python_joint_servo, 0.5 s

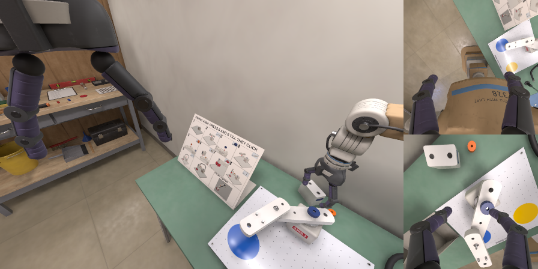R joints 117 69 -127 103 -77 7 -51, 327 -481 180, -1 1 -100, -99 13 1, 72, tips 0 -45 146, 0 44 147. L joints 170 -7 -125 81 -63 85 -97, 276 64 546, 0 0 -100, 0 -100 0, 126, tips 0 75 146, 0 -74 147. Torso joints 575. Base. Camera 102 -22 662, 79 -18 -58, -22 -98 0
right.servo_j([2.042, 1.211, -2.209, 1.797, -1.343, 0.115, -0.889])
right.gripper.move(0.072)
right.move_thumb(0.000, -0.045, 0.146)
right.move_index(0.000, 0.044, 0.147)
left.servo_j([2.969, -0.122, -2.175, 1.408, -1.099, 1.482, -1.698])
left.gripper.move(0.126)
left.move_thumb(0.000, 0.075, 0.146)
left.move_index(0.000, -0.074, 0.147)
torso.move(0.575)
base.move(0.000, 0.000, 0.000)

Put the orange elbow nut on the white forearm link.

right.servo_j([1.951, 1.251, -2.301, 1.359, -1.225, 0.183, -1.018])
right.gripper.move(0.073)
right.move_index(0.000, 0.045, 0.147)
left.servo_j([2.973, -0.125, -2.181, 1.405, -1.097, 1.487, -1.702])
